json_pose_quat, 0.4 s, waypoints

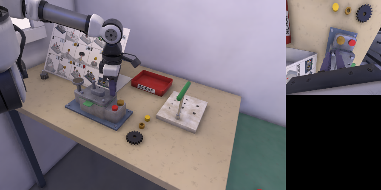R 621 20 99, 0 1 -100, -90 -44 0, 16. Base. Camera 124 -336 517, 74 34 -58, 46 -88 7
{"arm": {"position": [0.621, 0.020, 0.099], "rotation": [0.002, -0.847, 0.531, 0.003], "gripper": 0.016}, "base": [0.000, 0.000, 0.000]}

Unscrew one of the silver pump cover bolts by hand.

{"arm": {"position": [0.622, 0.019, 0.099], "rotation": [0.003, -0.713, 0.701, 0.002]}}
